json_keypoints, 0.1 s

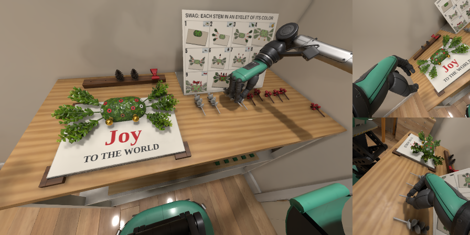R 466 -345 860, -27 2 -96, 7 100 0, 0, tips 15 38 125, 17 51 125, 7 44 66, -10 41 58, -22 41 53. L 325 235 1122, 9 -1 -100, -98 18 -9, 30, tips 15 -25 125, 24 -70 125, 7 -70 125, -10 -41 66, -22 -39 60. Base. Head -14 36. Camera 205 -21 1155, 59 -20 -79, -23 -97 7
{"right": {"points": [498.2, -347.8, 975.8, 465.3, -355.2, 860.1, 466.7, -335.3, 860.2], "thumb": [14.5, 37.6, 124.8], "index": [16.7, 50.7, 125.3], "middle": [6.7, 43.6, 65.7], "ring": [-9.9, 41.2, 58.4], "little": [-21.5, 41.1, 53.4]}, "left": {"points": [314.0, 235.6, 1241.4, 300.5, 239.5, 1119.6, 349.6, 230.4, 1124.2], "thumb": [15.2, -24.7, 124.8], "index": [23.7, -69.8, 125.3], "middle": [6.6, -69.7, 124.8], "ring": [-10.1, -40.5, 66.0], "little": [-21.6, -39.3, 59.6]}, "base": [0.0, 0.0, 0.000], "head": [-0.246, 0.629]}

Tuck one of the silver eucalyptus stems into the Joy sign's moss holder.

{"right": {"points": [498.7, -347.8, 982.5, 465.5, -355.2, 867.0, 466.9, -335.3, 867.0], "thumb": [16.0, 48.2, 121.2], "index": [17.7, 47.1, 123.4], "middle": [6.7, 44.0, 64.6], "ring": [-10.0, 41.1, 58.1], "little": [-21.4, 41.1, 52.4]}, "left": {"points": [313.9, 235.6, 1241.3, 300.5, 239.5, 1119.5, 349.5, 230.4, 1124.1], "thumb": [15.1, -24.7, 124.8], "middle": [6.6, -70.2, 124.8], "ring": [-10.1, -40.5, 66.1], "little": [-21.5, -38.7, 59.5]}, "base": [0.1, -0.3, 0.000], "head": [-0.247, 0.629]}
